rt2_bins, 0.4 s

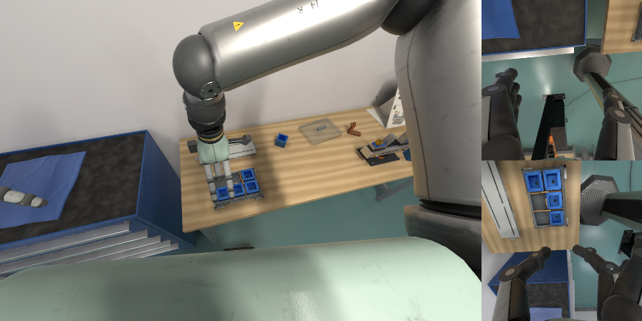R 386 50 303, 1 2 -100, -98 -17 -1, 33, tips 0 -26 144, 23 102 129, 0 25 147, -23 100 132. L 266 474 406, 0 0 -100, 0 -100 0, 126, tips 0 76 145, 23 -74 147, 0 -74 147, -23 -74 147. Base. Camera 125 -2 719, 56 -4 -83, -7 -100 0

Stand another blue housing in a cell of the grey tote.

0 128 129 128 128 128 128 188 128 128 128 128 128 128 128 128 128 128 128 128 128 129 128 128 128 128 0 128 128 128 128 128 128 128 128 128 128 128 128 131 114 127
